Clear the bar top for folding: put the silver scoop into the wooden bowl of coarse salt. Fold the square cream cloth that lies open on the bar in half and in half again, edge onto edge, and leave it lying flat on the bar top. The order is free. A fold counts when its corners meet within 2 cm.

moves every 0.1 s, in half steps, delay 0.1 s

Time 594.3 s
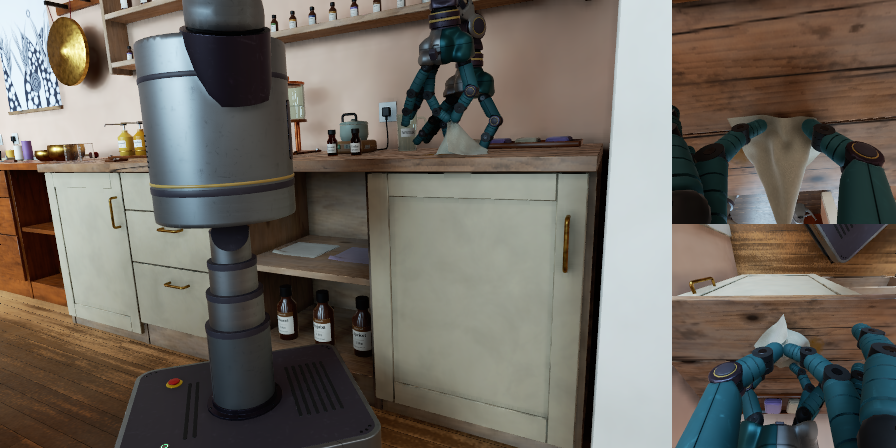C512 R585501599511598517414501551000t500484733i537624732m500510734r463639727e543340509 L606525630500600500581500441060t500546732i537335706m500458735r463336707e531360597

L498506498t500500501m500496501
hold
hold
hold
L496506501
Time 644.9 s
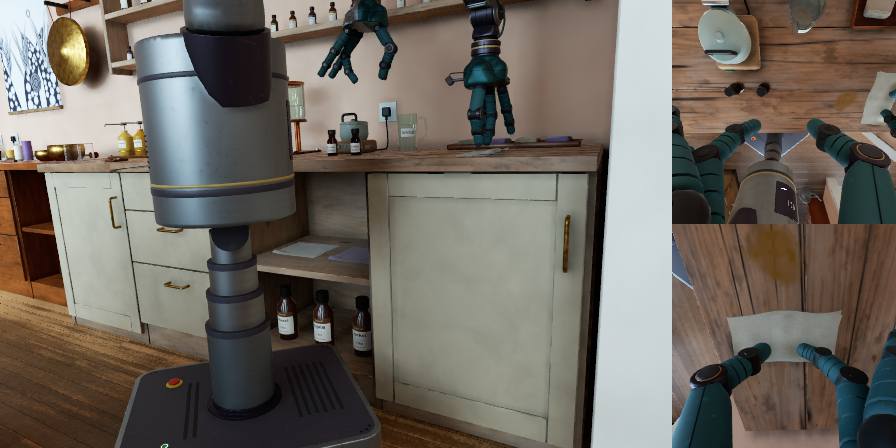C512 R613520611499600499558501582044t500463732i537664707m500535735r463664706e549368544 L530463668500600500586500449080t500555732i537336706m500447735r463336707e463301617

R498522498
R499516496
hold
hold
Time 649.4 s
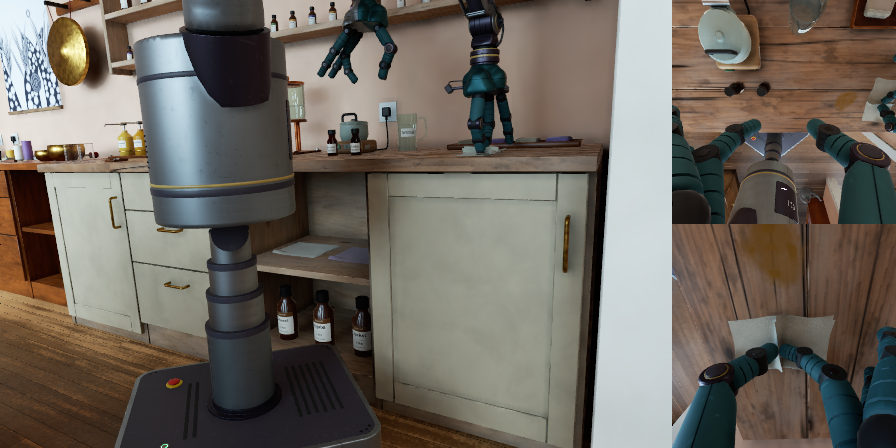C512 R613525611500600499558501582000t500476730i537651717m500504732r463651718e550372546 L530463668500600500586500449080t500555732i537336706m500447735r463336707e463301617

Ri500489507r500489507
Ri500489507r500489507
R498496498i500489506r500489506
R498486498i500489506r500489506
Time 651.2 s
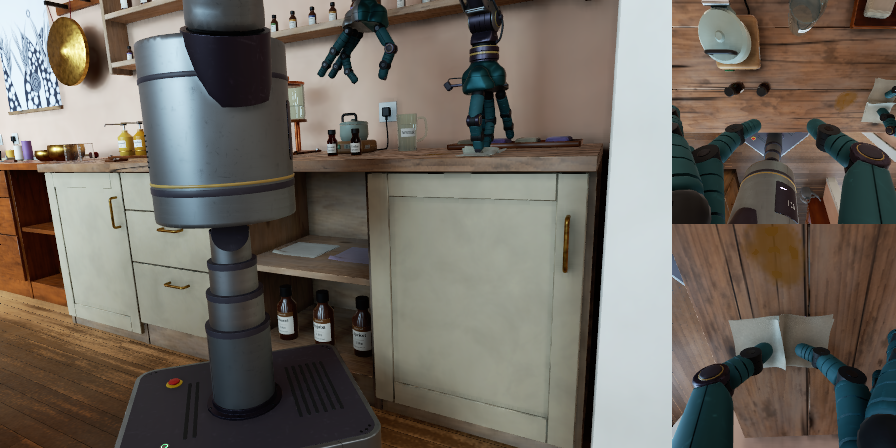C512 R612523610500600500557500582038t500465732i537664707m500532734r463664707e550369544 L530463668500600500586500449080t500555732i537336706m500447735r463336707e463301617

R500506498
hold
R498496498
hold
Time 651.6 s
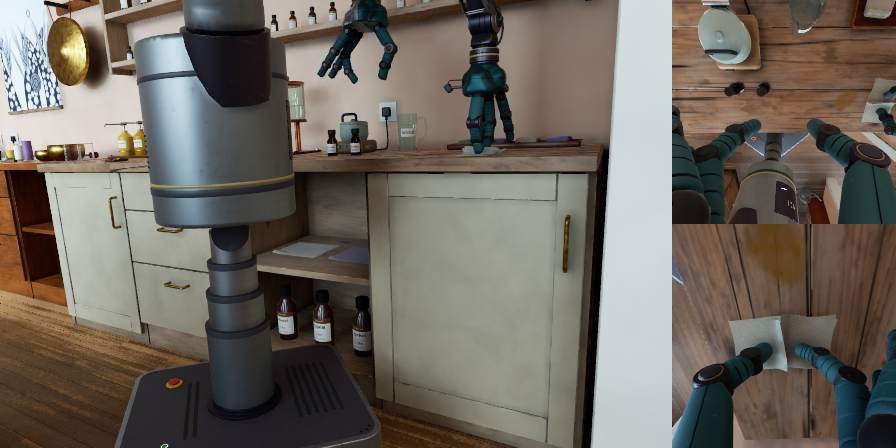C512 R612524610500600500558500582038t500465732i537664707m500532734r463664707e550370544 L530463668500600500586500449080t500555732i537336706m500447735r463336707e463301617

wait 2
R497500497t500500499
R497504497
R498508498
hold
R497506497
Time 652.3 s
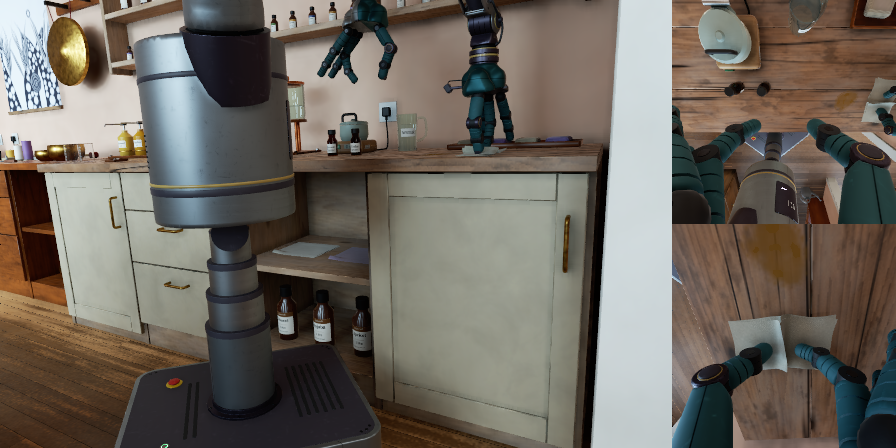C512 R612524610500600500558500582038t500465731i537664707m500531734r463664707e550370545 L530463668500600500586500449080t500555732i537336706m500447735r463336707e463301617

Rt500504499i500496503m500494499r500497503
Rt500508498i500491508m500488497r500492507
Rt500511497i500490508m500484495r500490508
Rt500508498i500490508m500490497r500490508
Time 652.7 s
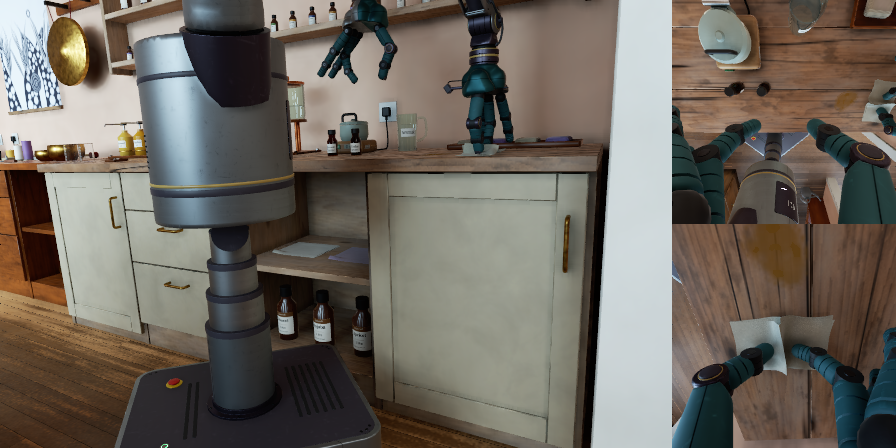C512 R612525610500600499557501582021t500471729i537656713m500520731r463657713e550371545 L530463668500600500586500449080t500555732i537336706m500447735r463336707e463301617

Rt500494503i500508493m500512504r500507494
Rt500490504i500511491m500515505r500510492
Rt500488504
Rt500490503m500508502
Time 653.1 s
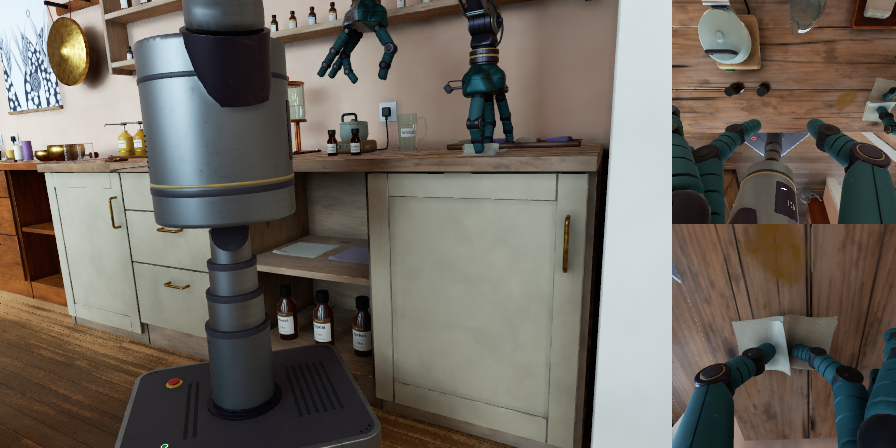C512 R612525610500600499557501582031t500469731i537663707m500528733r463663707e550371545 L530463668500600500586500449080t500555732i537336706m500447735r463336707e463301617

Rt500491503m500507502
Rm500507502
Rt500493502
hold
R497506495
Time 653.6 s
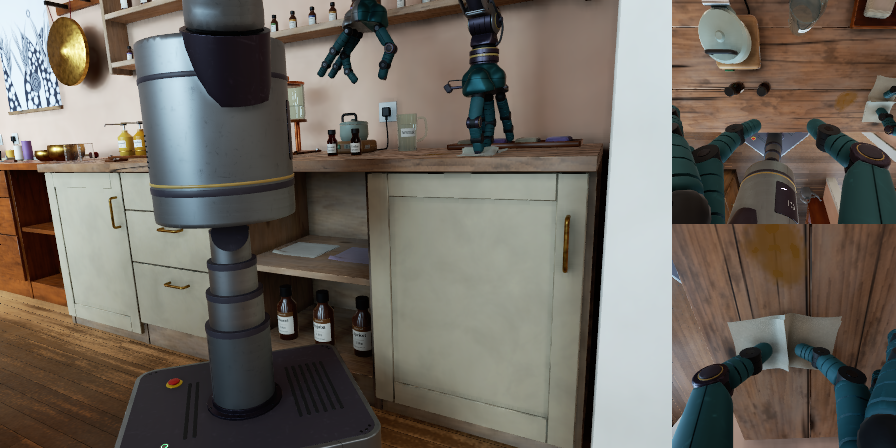C512 R612524610500600499557501582039t500464732i537664707m500532734r463664707e550371545 L530463668500600500586500449080t500555732i537336706m500447735r463336707e463301617

hold
R497506495500500500500t500496501
Rt500497501
Rt500498501
Rt500499501
hold
Rt500501500m500501501
Rt500506499m500496500
Rt500507499m500495500
Rm500495500
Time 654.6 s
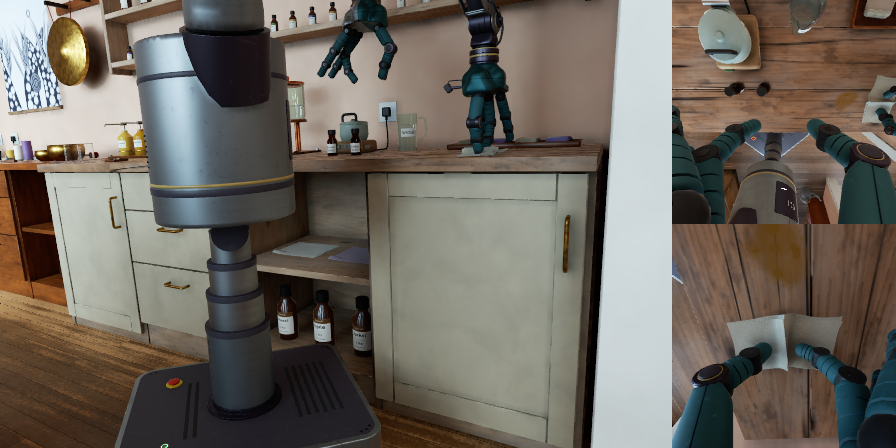C512 R612524610500600499557501582037t500465732i537664707m500531734r463664707e550371545 L530463668500600500586500449080t500555732i537336706m500447735r463336707e463301617

Rt500505500m500496500
Rt500505500m500496500
hold
Rt500505500m500496500
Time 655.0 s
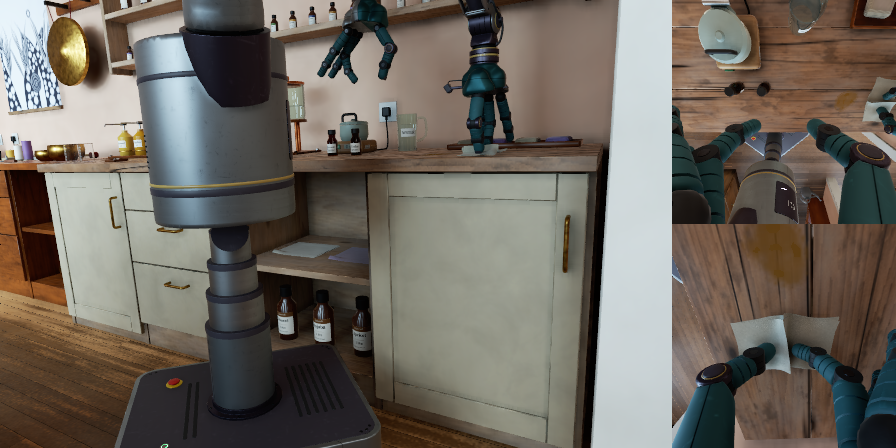C512 R612524610500600499557501582025t500472732i537664707m500525734r463664707e550371545 L530463668500600500586500449080t500555732i537336706m500447735r463336707e463301617

Rt500504500m500497501
Rt500504501m500497501
Rt500504501m500496501
R497506497t500504500m500496500
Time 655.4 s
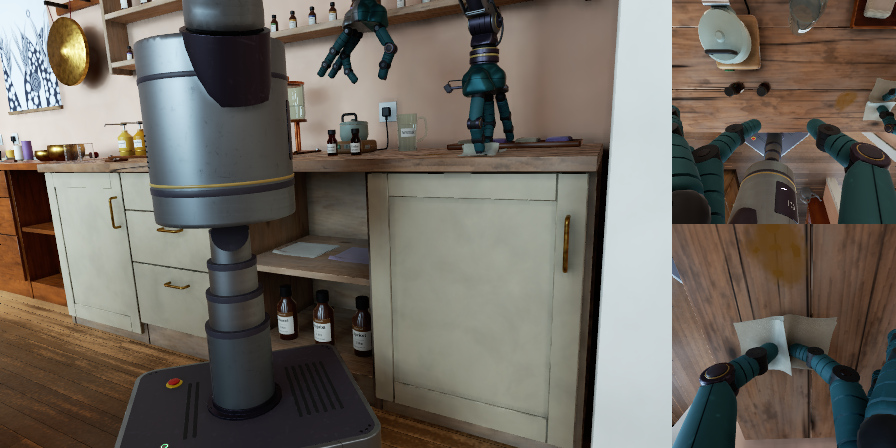C512 R612524610500600499557501582018t500476732i537664707m500522734r463664707e550371545 L530463668500600500586500449080t500555732i537336706m500447735r463336707e463301617

Rt500505500m500495500
Rt500501500m500495500
Rm500496500
Rm500496500
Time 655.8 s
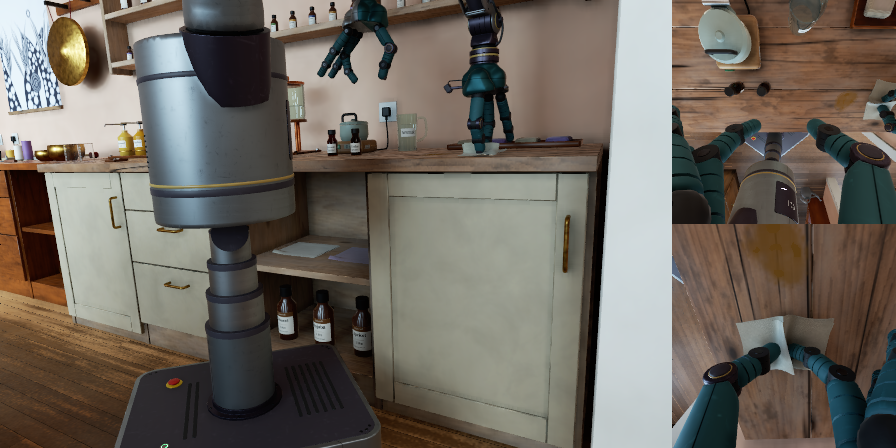C512 R612524610500600499557501582008t500479732i537664707m500516734r463664707e550371545 L530463668500600500586500449080t500555732i537336706m500447735r463336707e463301617

R498504498m500496500
Rm500496500
Rm500496500
R497506497m500496500
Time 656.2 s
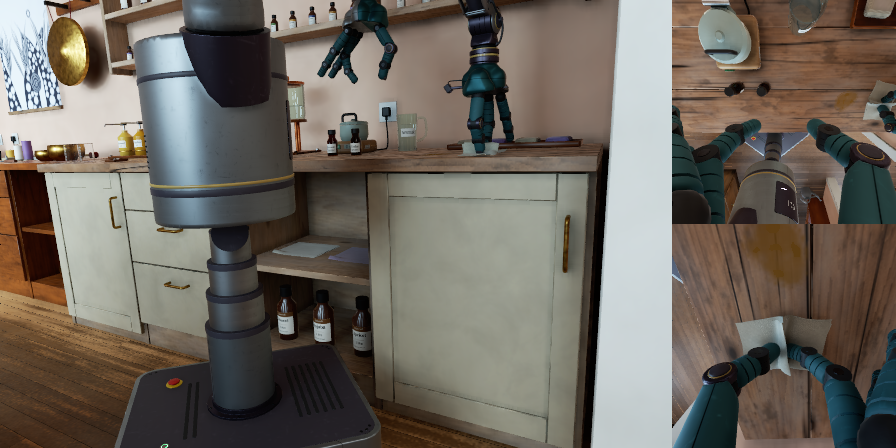C512 R612524610500600499557501582004t500479732i537664707m500511734r463664707e550371545 L530463668500600500586500449080t500555732i537336706m500447735r463336707e463301617

Rm500496500
Rm500496500
Rm500499500
R497506497t500509497i500497503m500488494r500497503
Rt500519492i500491508m500473485r500491508
Rt500528487i500490508m500460476r500490508
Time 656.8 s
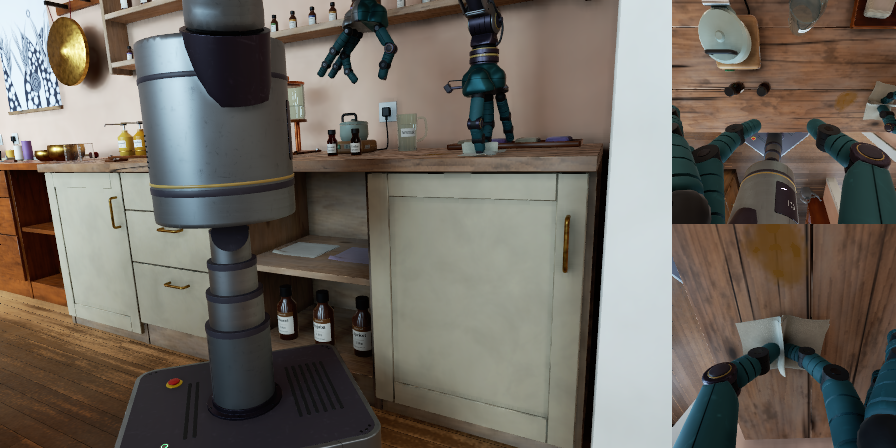C512 R612524610500600499557501582000t500479731i537661710m500508734r463661710e550371545 L530463668500600500586500449080t500555732i537336706m500447735r463336707e463301617

Ri500490508r500490508
Ri500490508r500490508
Ri500490507r500490507
Ri500489507r500489507
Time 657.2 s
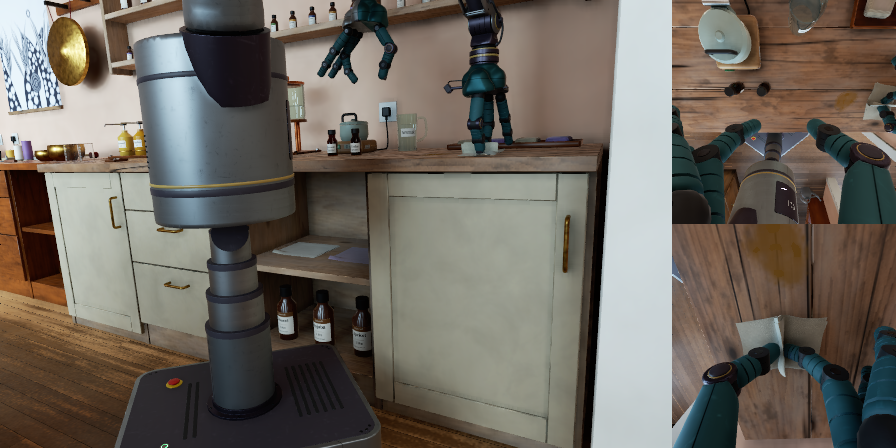C512 R612525610500600499557501582000t500480731i537648720m500508733r463647721e550371545 L530463668500600500586500449080t500555732i537336706m500447735r463336707e463301617

Ri500490507
Ri500489506r500491505
Ri500492505r500491505
Ri500497502r500491505
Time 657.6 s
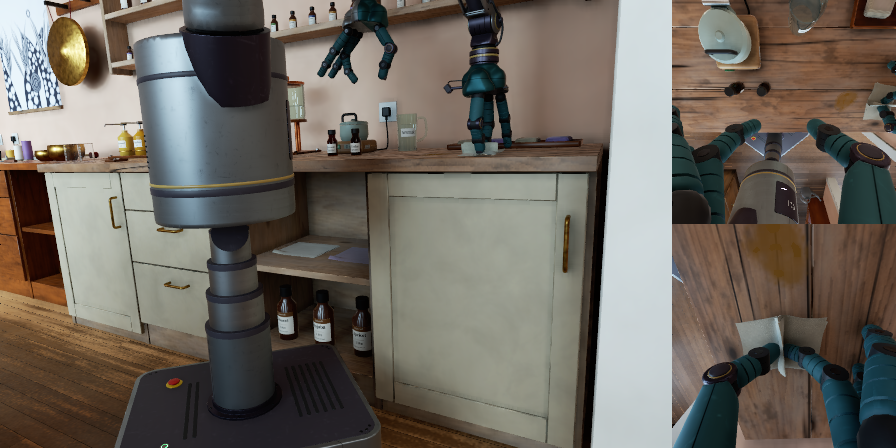C512 R612525610500600499557501582000t500480731i537635728m500508733r463637726e550371545 L530463668500600500586500449080t500555732i537336706m500447735r463336707e463301617

Ri500496502r500493503
Ri500498500r500495502
Rr500496502
Ri500497501r500496502
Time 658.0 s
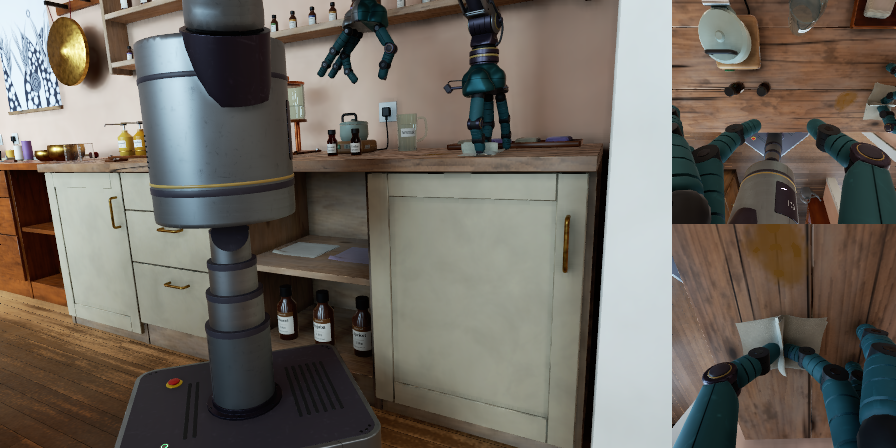C512 R612525610500600499557501582000t500480731i537631729m500508733r463628731e550371545 L530463668500600500586500449080t500555732i537336706m500447735r463336707e463301617

Ri500494503
Ri500493503
hold
R500498498
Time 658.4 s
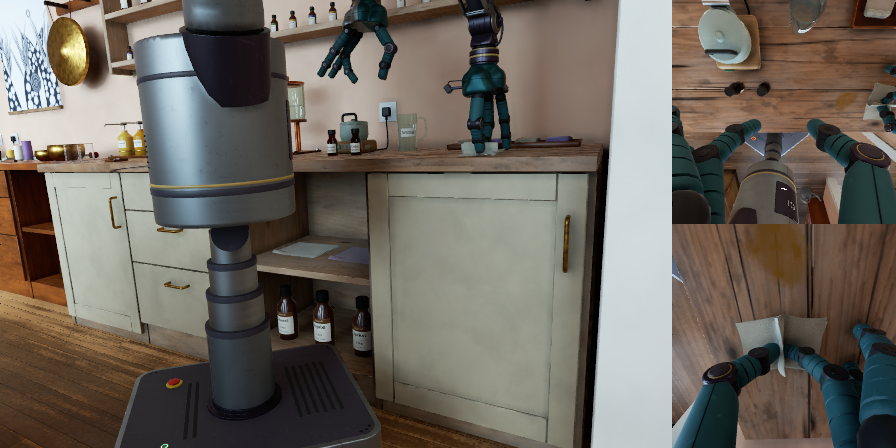C512 R612525610500600499557501582000t500480731i537625732m500508733r463625732e550371545 L530463668500600500586500449080t500555732i537336706m500447735r463336707e463301617

R500478500
R503456503
R506438509505500497500
R509438514509500494500
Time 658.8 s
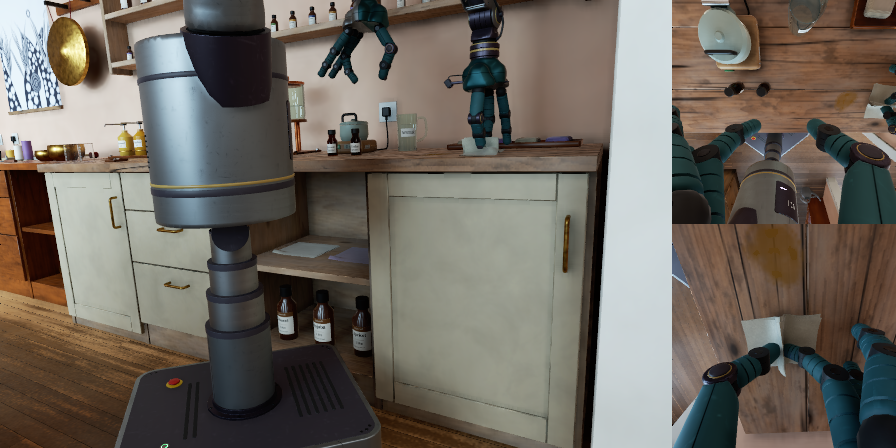C512 R613517611501600500557499582000t500480731i537624732m500508733r463625732e549366543 L530463668500600500586500449080t500555732i537336706m500447735r463336707e463301617

R514442517514500491500
R517446521516500490500
R519448522518500490500
R518450525518500490500
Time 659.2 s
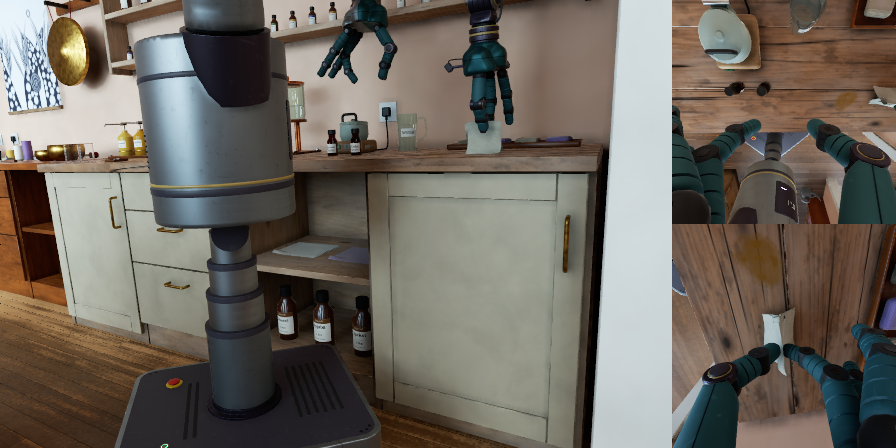C512 R617506617509599512557485581000t500480731i537624732m500508734r463625732e546357538 L530463668500600500586500449080t500555732i537336706m500447735r463336707e463301617

R515458519516500490500
R509468512511500493500
R503482505505500497500
hold
